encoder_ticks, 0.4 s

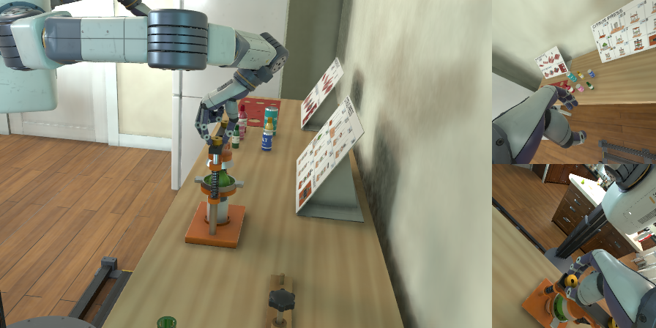R joints 102 53 -109 91 127 -101 -123, 447 -294 273, -1 -1 -100, -94 34 0, 19, tips 14 29 124, 24 64 126, 6 64 125, -10 40 63, -21 39 57. L joints 100 81 -82 127 75 -78 47, 471 328 383, 0 0 -100, -100 0 0, 52, tips 15 -13 124, 24 -80 125, 7 -80 125, -10 -40 66, -21 -39 60. Torso joints 764. Base. Camera 35 -1243 636, 43 82 -38, 90 -44 7
3204,2652,804,3088,3498,897,649,19,14,29,124,24,64,126,6,64,125,-10,40,63,-21,39,57,3185,2971,1116,3492,2901,1165,2583,52,15,-13,124,24,-80,125,7,-80,125,-10,-40,66,-21,-39,60,764,0,0,2048

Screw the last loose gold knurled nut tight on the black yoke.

3199,2803,831,3169,3531,1138,1055,5,17,44,120,22,52,123,6,58,123,-10,40,59,-21,39,54,3185,2970,1116,3491,2901,1165,2582,53,15,-13,124,24,-80,125,7,-80,125,-10,-40,66,-21,-39,60,764,0,0,2048
